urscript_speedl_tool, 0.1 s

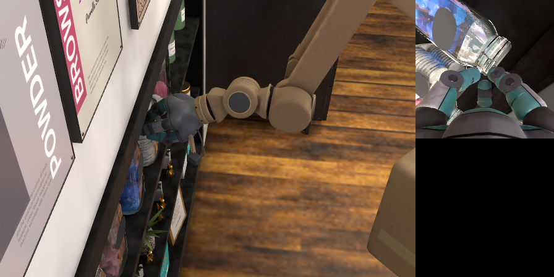R -121 778 885, -90 44 6, -43 -90 3, 13, tips 0 -19 120, 14 8 122, -14 8 121. Camera 849, 0 67 74, 100 -1 0

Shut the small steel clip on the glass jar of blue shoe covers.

speedl(in_tool([0.001, -0.064, -0.119, 0.16, -0.02, -0.03]), a=5)
rq_move(177)
set_thumb([0.000, -0.036, 0.000])
set_index([-0.008, -0.002, -0.009])
set_middle([-0.026, 0.016, -0.008])
